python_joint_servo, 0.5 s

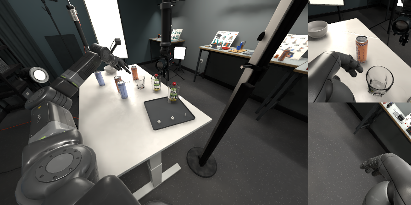R joints 29 110 10 107 108 -82 20, 355 -429 300, 0 0 -100, 100 0 0, 96, tips 15 -12 123, 21 106 124, 4 106 125, -13 107 122, -28 104 102. L joints 77 86 -50 78 71 -63 63, 508 647 201, 51 -27 -82, -49 -87 -2, 66, tips 15 -7 125, 24 -87 126, 6 -87 125, -10 -40 66, -21 -39 59. Torso joints 261. Base. Head 39 36. Camera 92 57 462, 59 52 -62, 63 -77 -4
right.servo_j([0.500, 1.916, 0.182, 1.874, 1.885, -1.433, 0.350])
right.gripper.move(0.096)
right.move_thumb(0.015, -0.012, 0.123)
right.move_index(0.021, 0.106, 0.124)
right.move_middle(0.004, 0.106, 0.125)
right.move_ring(-0.013, 0.107, 0.122)
right.move_little(-0.028, 0.104, 0.102)
left.servo_j([1.345, 1.493, -0.881, 1.357, 1.247, -1.098, 1.105])
left.gripper.move(0.066)
left.move_thumb(0.015, -0.007, 0.125)
left.move_index(0.024, -0.087, 0.126)
left.move_middle(0.006, -0.087, 0.125)
left.move_ring(-0.010, -0.040, 0.066)
left.move_little(-0.021, -0.039, 0.059)
torso.move(0.261)
base.move(0.000, 0.000, 0.000)
head.move(0.689, 0.623)

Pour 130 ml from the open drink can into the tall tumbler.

right.servo_j([0.498, 1.917, 0.182, 1.875, 1.884, -1.432, 0.351])
left.servo_j([1.376, 1.785, -1.160, 1.301, 1.775, -0.717, 0.869])
left.move_index(0.024, -0.088, 0.126)
head.move(0.687, 0.621)
